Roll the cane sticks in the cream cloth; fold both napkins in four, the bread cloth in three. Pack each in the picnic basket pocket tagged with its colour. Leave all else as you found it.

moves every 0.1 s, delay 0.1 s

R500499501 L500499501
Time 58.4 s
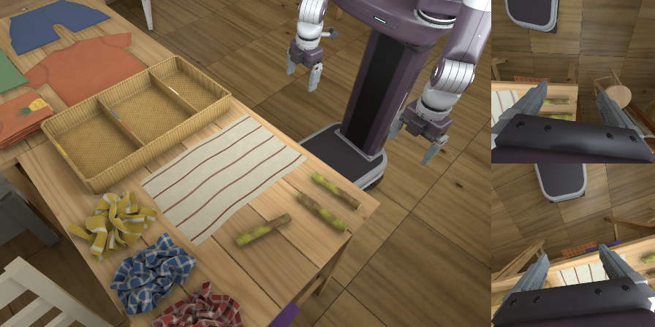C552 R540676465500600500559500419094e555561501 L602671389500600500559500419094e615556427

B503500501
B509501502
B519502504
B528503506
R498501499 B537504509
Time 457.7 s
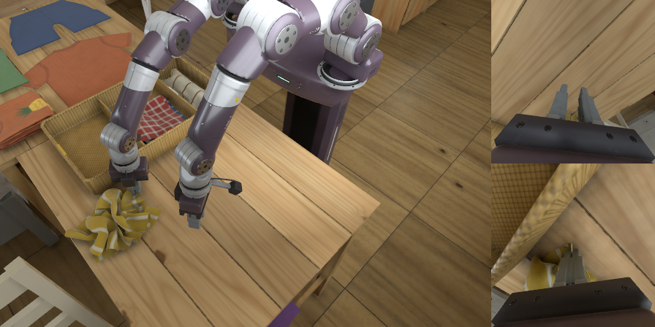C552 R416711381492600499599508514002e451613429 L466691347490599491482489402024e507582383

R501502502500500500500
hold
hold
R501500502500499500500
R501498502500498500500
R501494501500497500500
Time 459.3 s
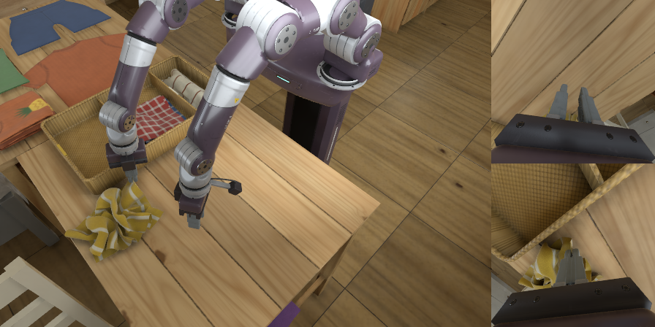C552 R416697385489599494594513533002e452595432 L466691347490599491482489402024e507582383

R497484518499494501500
R496484518499493501500
R497485518499494501500
R497485517499495500500
R498488514499495500500
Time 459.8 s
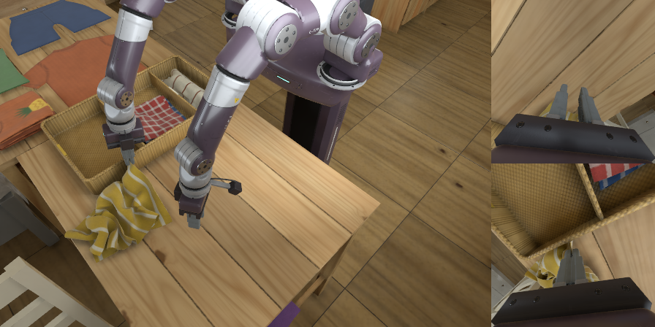C552 R414689393488599490589516543002e451583439 L466691347490599491482489402024e507582383

R499491510499496500500
R499494507
R500497504500499500500
hold
hold
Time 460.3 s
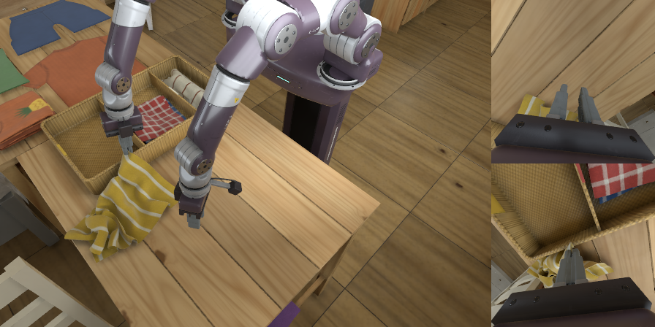C552 R413685398488599488586516548002e450578443 L466691347490599491482489402024e507582383

hold
hold
hold
L500500504
R501498500499499499500 L498500507500501499500
R501499500498499498500 L497501512500502498500
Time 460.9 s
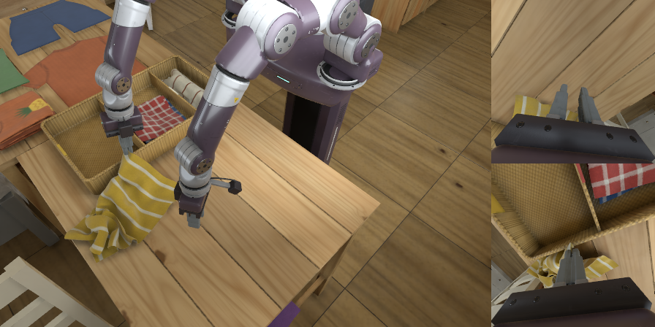C552 R413685398488599488586516548002e450578443 L466691347490599491482489402024e507582383

R500499501497499498500 L495501517500502498500
R500499502496498497500 L493502522500503498500
R500499502495497496500 L492503525500504498500
R501499501495498496500 L492503526500504498500
R501499500495498496500 L492503525500503498504
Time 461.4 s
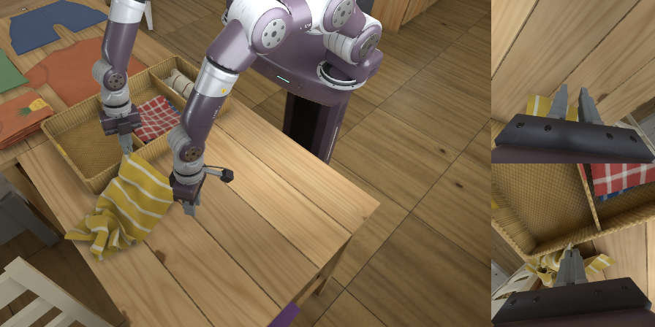C552 R413685398495598481585514550002e448578445 L462692358494599491476490403024e503582388

R501499500496498496500 L492503524500503498500
R501499500496498496500 L492504524501504498500
R501499501496498496500 L492506523501503498500
R501499501496498497500 L491508523501503498500
R501499500496498497500 L491511522502503499500
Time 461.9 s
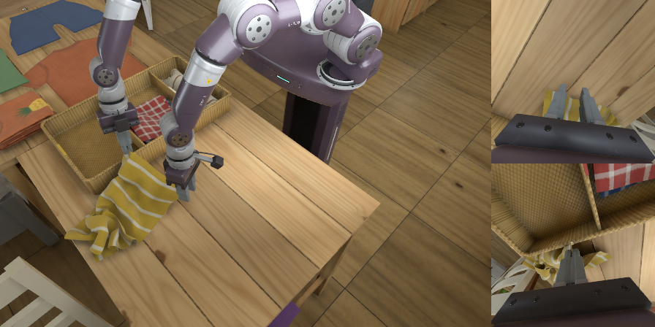C552 R413685398503596474585512552002e445578447 L457695370498600492470491405028e498583395

R500499500497498498500 L491512521502502500500
R501499501497498498500 L490513520502502500500
R501499501497498498500 L490513520502502500500
R501499501497498498500 L490512518502502500500
R501499501498499498500 L493510516
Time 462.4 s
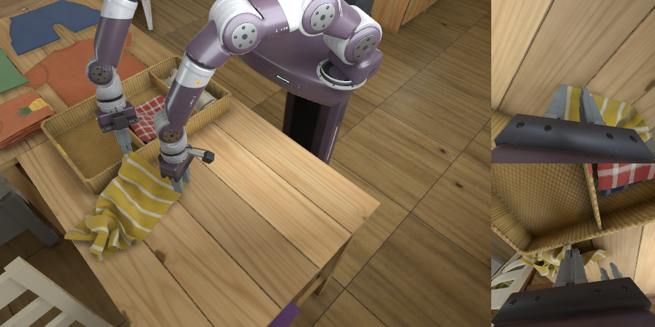C552 R412685398508594468583511554002e443580449 L451702381499600495466495406028e493590400

L495507511501501500500
R502499500499499499500 L497504507
L499501504
R501499500
hold
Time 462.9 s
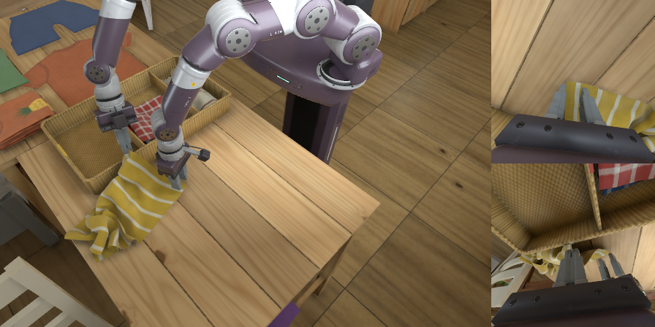C552 R413685398510594466583511555002e442580450 L448705385499600496465496407028e490594403

hold
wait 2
R502499500 L502499499
hold
R502499500
hold
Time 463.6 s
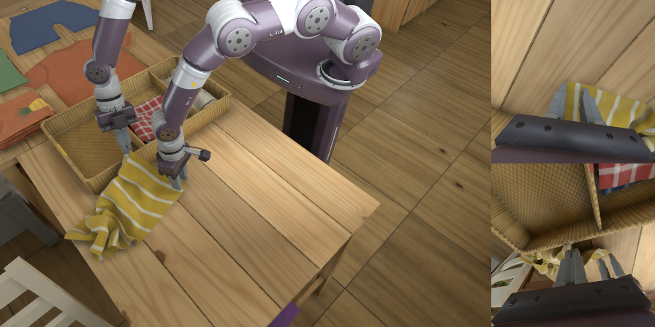C552 R413685398510594466583511555002e442580450 L448705385499600496465496406028e490594403

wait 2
L501502501
L501504501
L501507502
L502509502
L502509502
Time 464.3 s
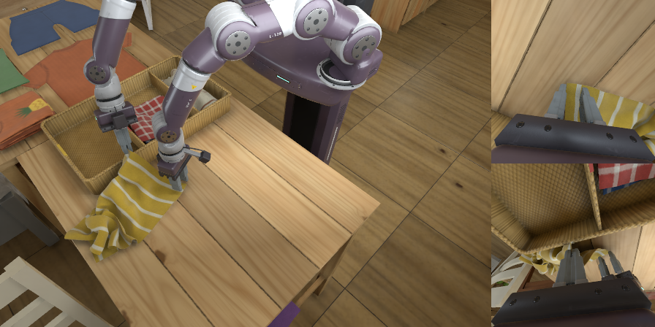C552 R413685398510594466583511555002e442580450 L448708386499600496465496406028e490595403

L501507501
L500506501
L501504501
L501502500
R501499500 L502503500
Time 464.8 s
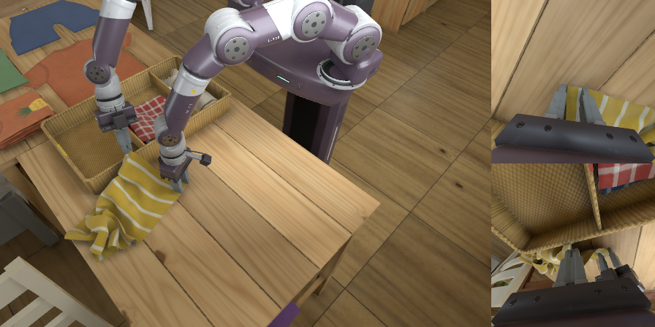C552 R413685398510594466583511555002e442580450 L448711386499600496465496406028e489598403

hold
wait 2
L501503499500500500494
hold
L501503498500500500496
hold
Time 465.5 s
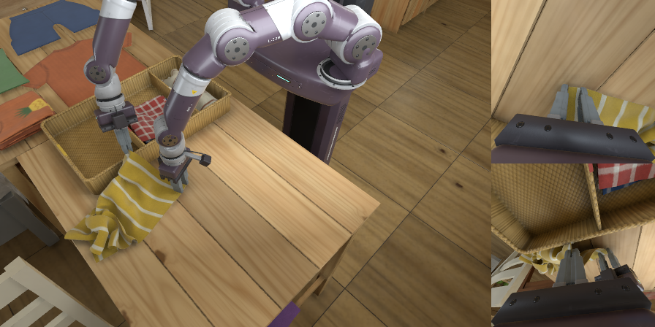C552 R413685398510594466583511555002e442580450 L448711386498600496465496406022e489599402

L502503498499500500493
L501503498
L501503498500500500495
L501503498500500500500
L501503497499500500497
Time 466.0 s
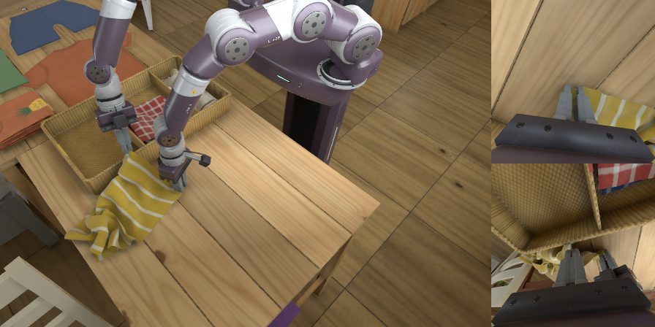C552 R413685398510594466583511555002e442580450 L448711385498600495465495406011e489599402

L501503497
L501503498
L501503498499500500495
L501503498
hold
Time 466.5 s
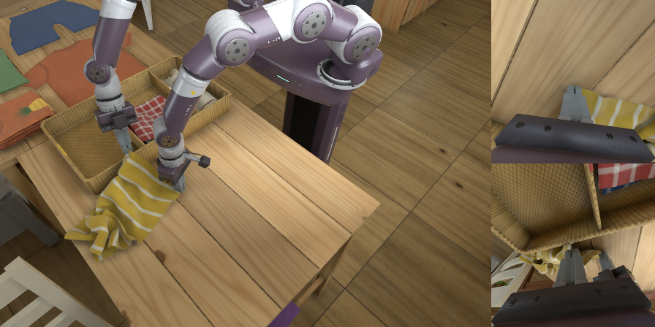C552 R413685398510594466583511555002e442580450 L447711384498600494465493407002e489599402

L501504498
hold
hold
hold
R501499500501500502500 L503502499500501500500
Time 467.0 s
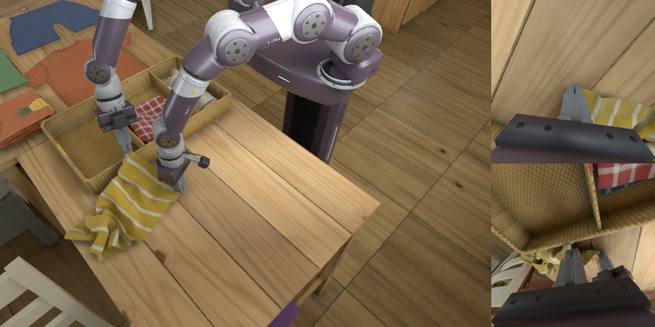C552 R413685398510594466583511555002e442580450 L447711383497600494465493407002e489599402

R501498499503501504500 L503499498500502500500
R502497500504501505500 L504495498500503500500
R503496500503500505500 L504490497499504501500
R504496501503500505500 L504484497499506501500
R504496501503500505500 L505482497499507501500
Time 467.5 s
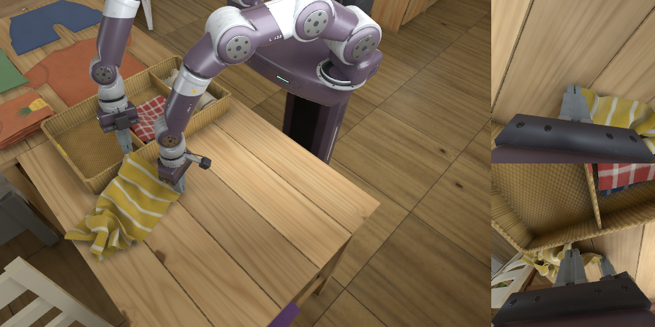C552 R413684398503596471583514555002e445578448 L448709382496600493460492409002e490597401

R504495501503499506500 L505482496499506502500
R504494500503499506500 L504481494499506502500
R504492499502499506500 L505479492499507502500
R504489498501499506500 L506477491498507503500
R506484498500499506500 L507473489497506504500
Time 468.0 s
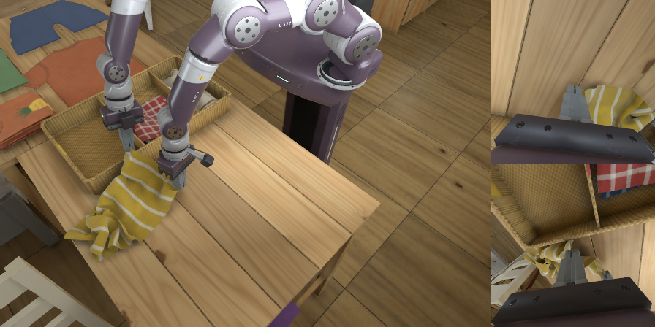C552 R415681398493596475580520556002e449574447 L450698379491599492449489415002e494587401

R507481497500499506500 L507470487497506505500
R507480497499498506500 L507469485497506505500
R507480497499498506500 L507468484496506505500
R507479496499498505500 L507467484496506505500
R506479497498497505500 L507468485496506505500
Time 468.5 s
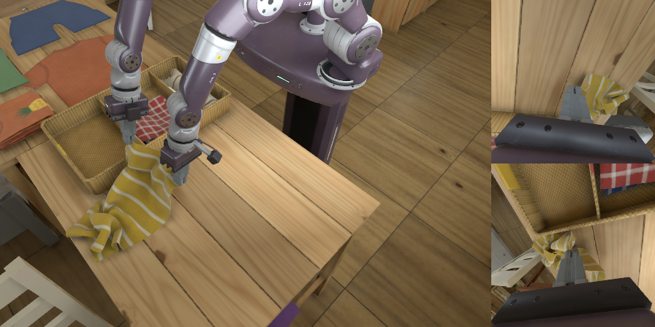C552 R418671396483595473576530558002e456566449 L454682371481597487441478422002e503573399

R506479497498497505500 L507468485495506506500
R507479497498497504500 L507468486494506506500
R508476496497497504500 L507467486494505505500
R507474494495497504500 L507466486494504505500
R507472493495497503500 L507466487494503505500
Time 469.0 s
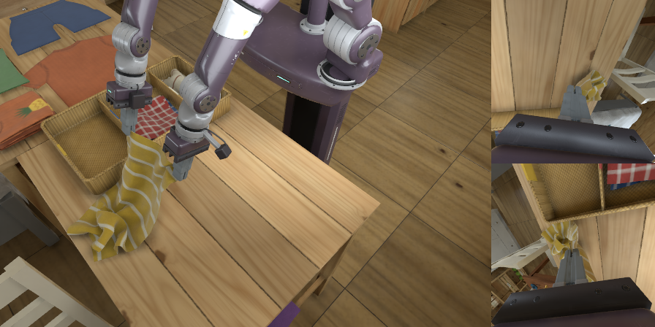C552 R421659394477592467570539560002e462558452 L457665363469593480437464431002e514561400

R508470492495497503500 L506465487493502505500
R508468491494497504500 L506464487493501505500
R507467491494497504500 L506463487494500505500
R507467492494497504500 L506463488494500506500
R507467492494497504500 L505463488493501506500
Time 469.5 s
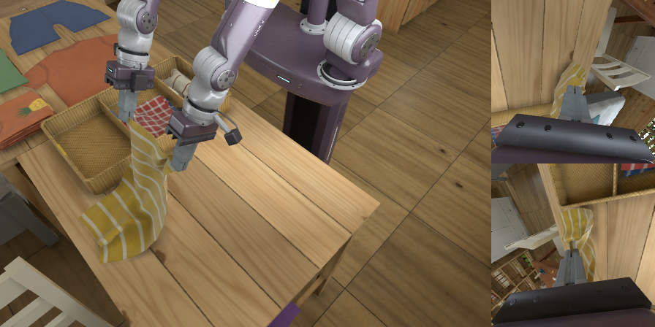C552 R425643389473586457564550559002e469550459 L461646356460587471439451438002e525551404

R507467492494497504500 L505463488493501505500
R506466493495497504500 L504464490493500505500
R505466494495498504500 L502464491493500505500
R503465495494498504500 L501463493494500505500
R501464497494498504500 L500463495495500506500
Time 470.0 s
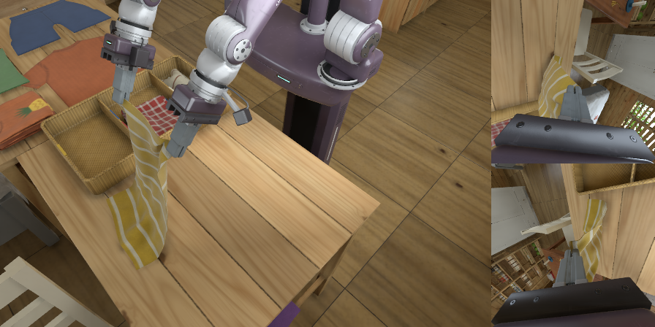C552 R428625385469579447557560556002e475544466 L462626350451578461444438446002e535544409

R499463499494499504500 L500464497495500506500
R499462499494499504500 L499463498494500506500
R499463499494499505500 L499463498495500505500
R499467499494499505500 L499467498496500505500
R499472499495499504500 L500471498496500504500
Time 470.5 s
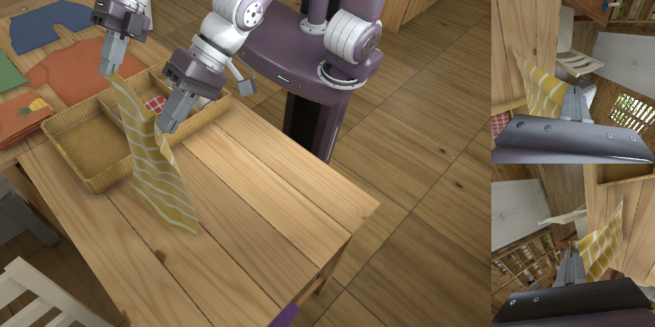C552 R427606384465570438551570550002e480540474 L462607348444569454451428452002e543540415

R499479500 L500479499497500503500
R500486500498500502500 L500486500498500502500
R501493500498500501500 L500493500
L500497500499500501500
hold
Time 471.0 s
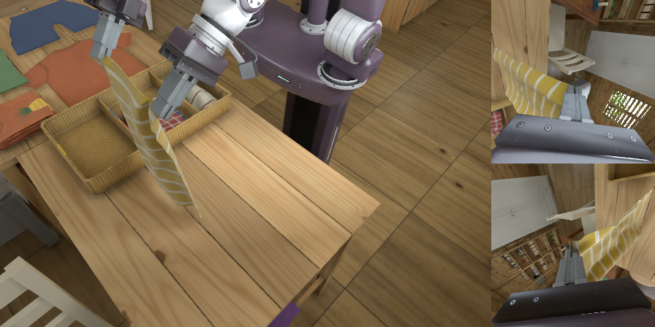C552 R427598383463566434548574547002e482538478 L462599347441565451453424455002e546538417

hold
hold
hold
R500499502 L501499502
hold
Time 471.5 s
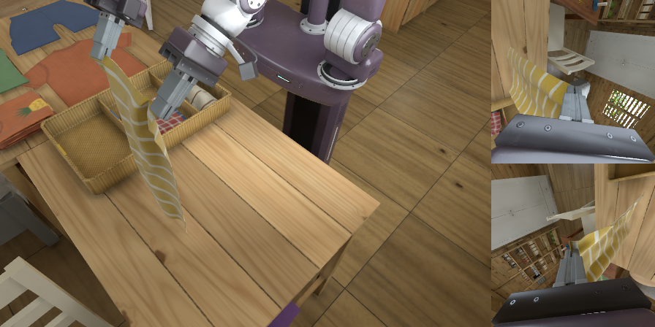C552 R427598383463566434548574547002e482538478 L461600347441564451454424455002e546538417

L501499502
hold
hold
hold
hold
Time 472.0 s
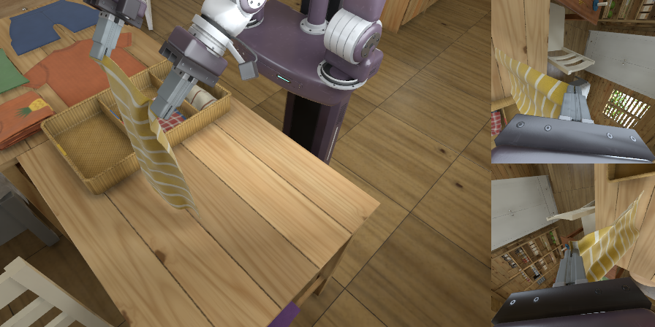C552 R427598383463566434548574547002e482538478 L461600347441564451454424455002e546538417

hold
hold
hold
hold
hold
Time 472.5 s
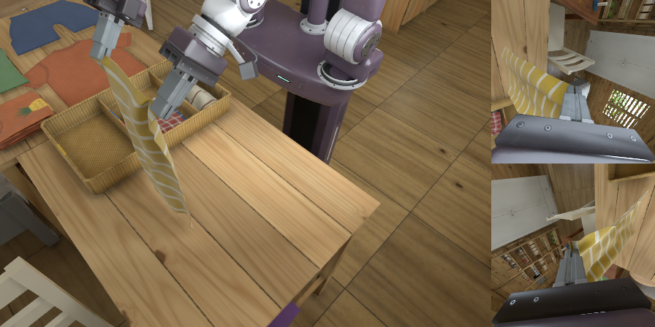C552 R427598383463566434548574547002e482538478 L461600347441564451454424455002e546538417

hold
hold
hold
hold
hold
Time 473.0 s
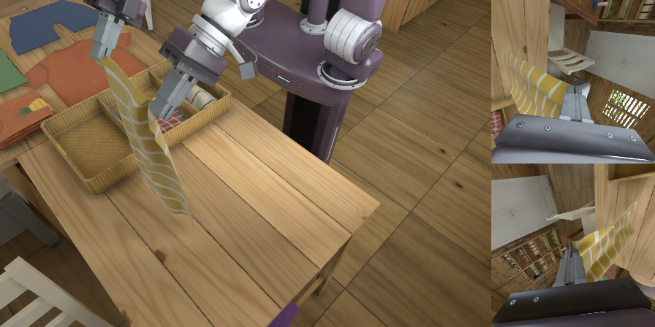C552 R427598383463566434548574547002e482538478 L461600347441564451454424455002e546538417

hold
hold
hold
hold
hold
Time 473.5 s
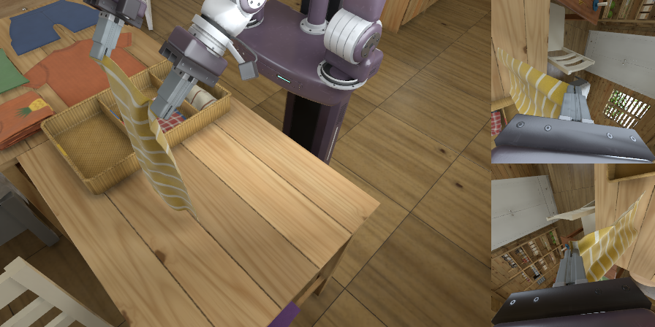C552 R427598383463566434548574547002e482538478 L461600347441564451454424455002e546538417

hold
hold
hold
hold
hold
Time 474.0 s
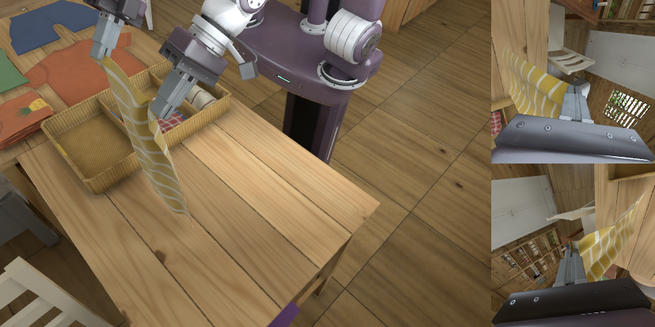C552 R427598383463566434548574547002e482538478 L461600347441564451454424455002e546538417

hold
hold
hold
hold
hold
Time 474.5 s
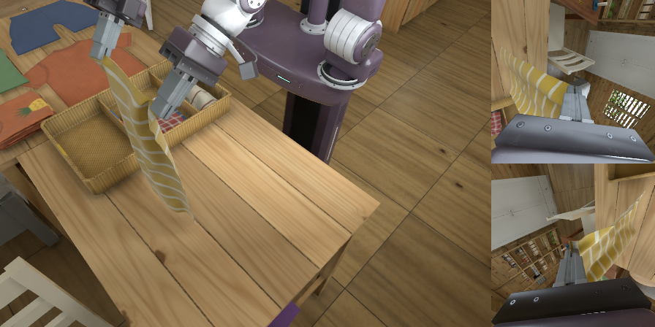C552 R427598383463566434548574547002e482538478 L461600347441564451454424455002e546538417

hold
hold
hold
R501502501 L501502500500500499500
R500506500501501500500 L501506499501500499500
R499513498502501499500 L500512497501499498500
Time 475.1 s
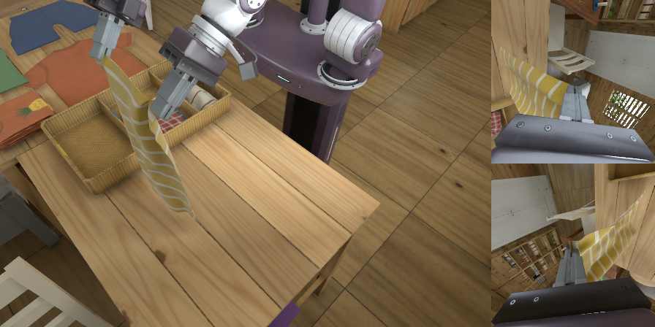C552 R427599383463566434548574547002e482538477 L462600347442565451453424455002e546538417

R498518496503500498500 L499518495502499497500
R497524495504500497500 L499523493502499497500
R497527494504501497500 L499526491503499496500
R498527495503501497500 L500527492503499496500
R499526497504500497500 L502526495503500496500
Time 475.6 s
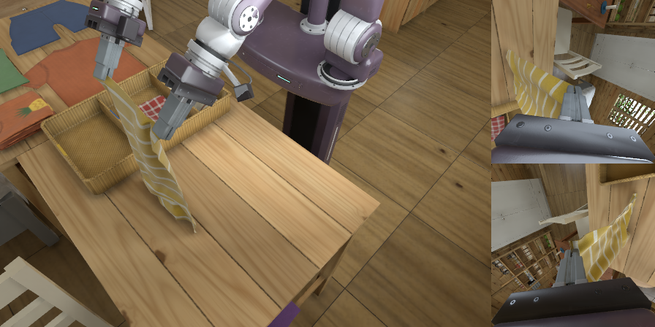C552 R425610381466571439552569551002e478541471 L461611344446570453450429451002e540541412

R503522502504500497500 L505522500503500496500
R508519506504501496500 L509519504503499496500
R512515510503501496500 L514516509503499496500
R515513513504500496500 L517513513503500496500
R517512516504500496500 L518511515503500496500
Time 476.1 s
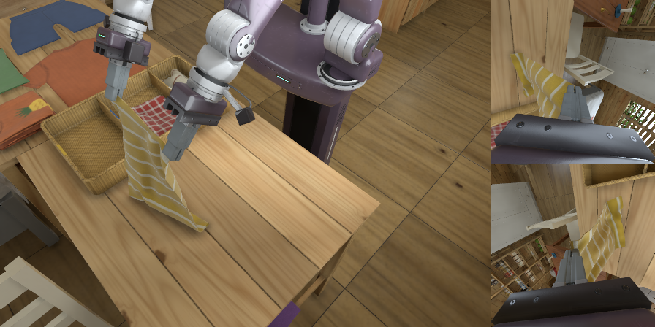C552 R428622382470578445557561555002e476544466 L464623344452576457446436446002e537543409

R518512517504500496500 L519512516503500496500
R518513516504500496500 L518513516503500496500
R518514516505500496500e503495501 L518514516504500495500e502500502
R517515517505500496500 L518516516504500495500
R517517517505500496500 L518517516504500495500
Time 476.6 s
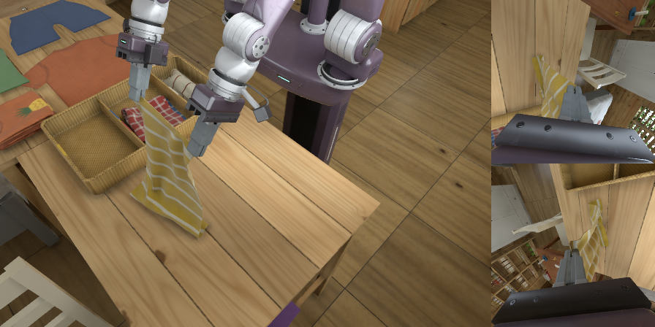C552 R437629390475583450560553559002e478542469 L473630352457582462441443443002e540542411

R518519517505500496500 L518518516504500495500
R518518517505501496500 L517517516504500496500
R517518517505501496500 L516517515504499496500
R516518516506500496500 L516518515504499495500
R515518515506500496500 L515518514504500495500
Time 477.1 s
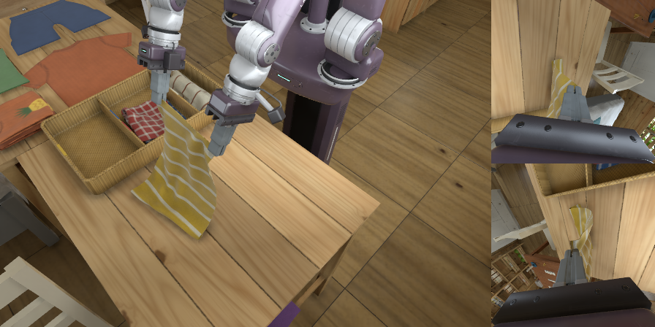C552 R445639398481589458564544563002e480542469 L482640360464588468437452439002e541542413

R514519514505500496500 L514519513504500496500
R513519513504500497500 L514520513504500496500
R513519513504501497500 L513519512503500496500
R511517511504501497500 L512517511503500496500
R510515510504500498500 L510514510503500497500
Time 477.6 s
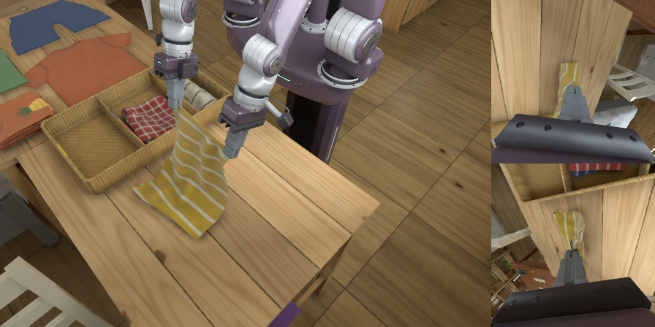C552 R452649405486593466567534566002e480544466 L489650367471592474434461436002e539544411

R507511507503500499500 L507510507502500498500
R505506505502500499500 L505506504501500498500
L503502503
R501500502
L501499501
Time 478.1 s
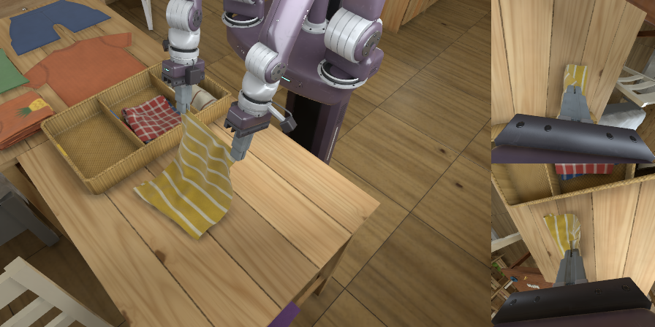C552 R455655408488595471568529567002e479545464 L492656370474594477433466434002e538545410

hold
hold
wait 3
R500495501499500500500 L501495500500500501500
R499490500498500501500 L500491499499500502500
R498484499498500502500 L499484498498500502500
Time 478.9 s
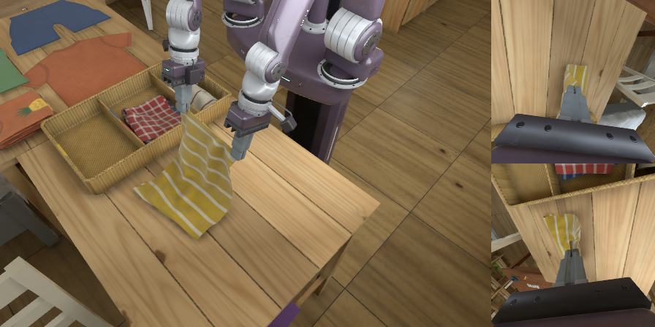C552 R455654408488595470568530567002e479545464 L492655370474594477433465434002e538545410

R498478498497500502500 L498478497497500503500
R497472498495499502500 L497472496496500504500
R496468498494499503500 L497468495495500505500
R495467497494499503500 L497466495495500505500
R495466495495499504500 L497466495495500505500
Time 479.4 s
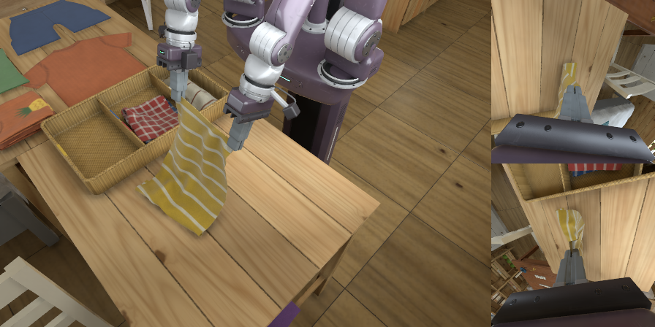C552 R454642406485591462566538565002e483540473 L490643368468590472435457437002e545541416

R494467494495499504500 L496467494495500505500
R494467494495499504500 L494467492495500505500
R493468493494499504500 L493467491495500504500
R492468493494499504500 L493468491495500504500
R491468492495499504500 L493469491496500505500
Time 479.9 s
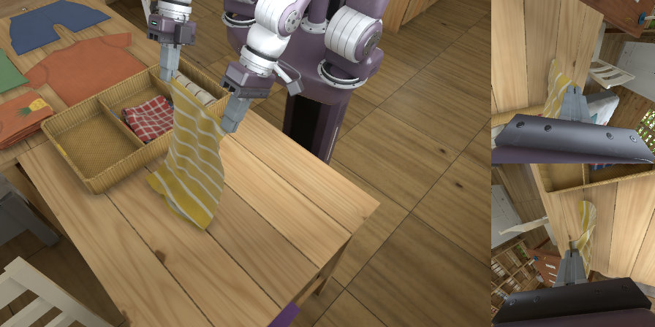C552 R451625403480586453562548562002e487536482 L487625365460584464440446441002e553537423

R491467492495500504500 L492467490495500505500
R491468492494500504500 L492468491495500505500
R490470492494499504500 L491469491495500505500
R489473491495499504500 L490472490496499504500
R488478489496500504500 L489478488496499504500
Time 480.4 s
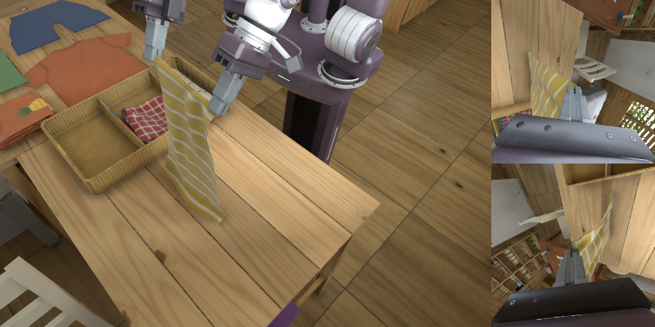C552 R446608398476579444558558557002e489535487 L483609360453577458444437446002e557536427

R485485486497500504500 L487485485497500504500
R483490484497501503500 L485491483497500503500
R482494484497501503500 L483495482497499502500
R482497484497501503500 L482497483497499502500
R482498484497500503500 L483497483497500502500
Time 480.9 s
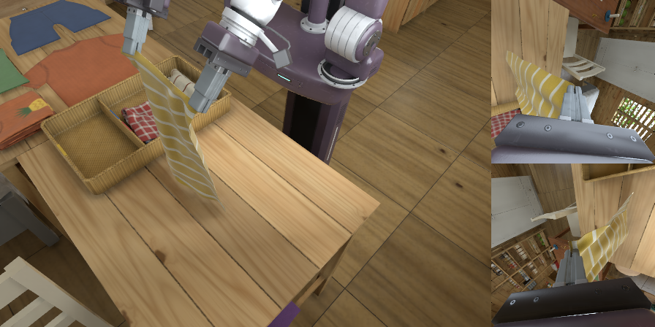C552 R439601390471575440554564554002e486535483 L475602352449573454448431449002e553536423

R483498485498500503500 L484498483497500502500
R483498485498501503500 L484498483498500503500
R483498485497501504500 L484498484498500503500
R484498486 L486498485498499502500
R486498488498500502500 L488499488498499502500
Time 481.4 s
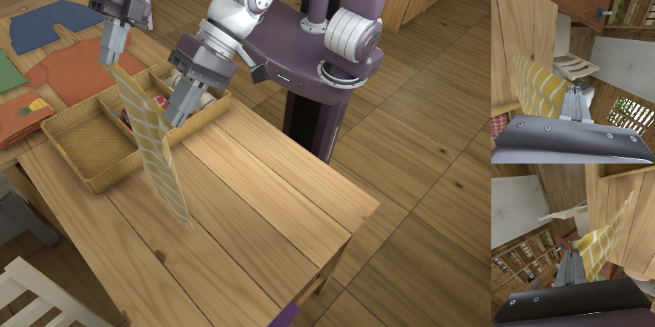C552 R430600381467571437552569551002e481538475 L466601343446569451451428452002e545538416

R490498492498500502500 L492499491498500501500
R495498496 L495499495498500501500
R498499499 L499499498
hold
L501499500
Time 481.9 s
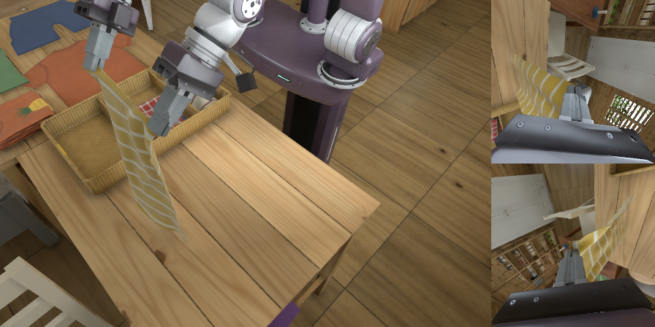C552 R425600377466569436550571549002e479539471 L462601339445567449452426453002e542539412

hold
hold
hold
hold
hold
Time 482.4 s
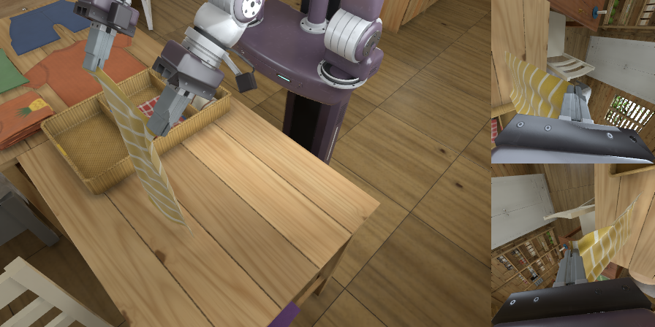C552 R425600376466569436550571549002e479539471 L462600339445567449452426453002e542539412

hold
L501500500
hold
hold
hold
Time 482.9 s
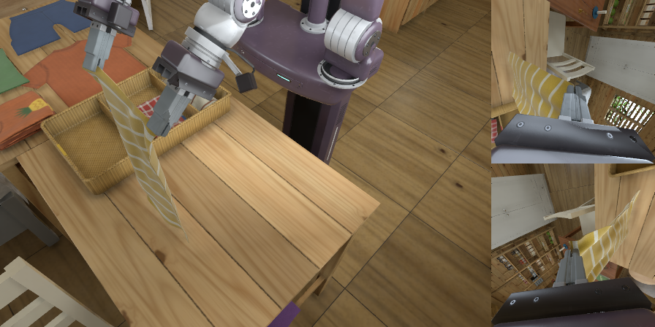C552 R425600376466568436550571549002e479539471 L462600339445567449452426453002e542539412

hold
hold
hold
hold
hold
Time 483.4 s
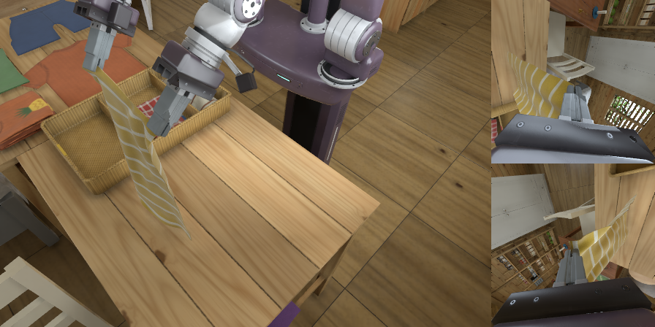C552 R425600376466568436550571549002e479539471 L462600339445567449452426453002e542539412

hold
hold
hold
hold
hold
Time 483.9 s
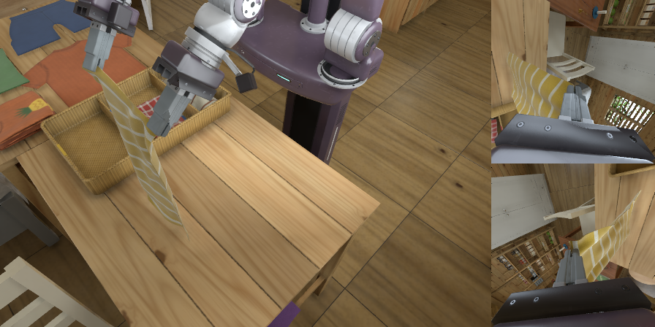C552 R425600376466568436550571549002e479539471 L462600339445567449452426453002e542539412

hold
hold
hold
hold
hold
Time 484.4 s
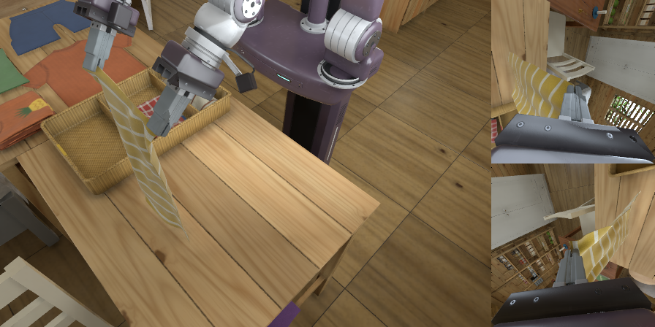C552 R425600376466568436550571549002e479539471 L462600339445567449452426453002e542539412

hold
hold
hold
hold
hold
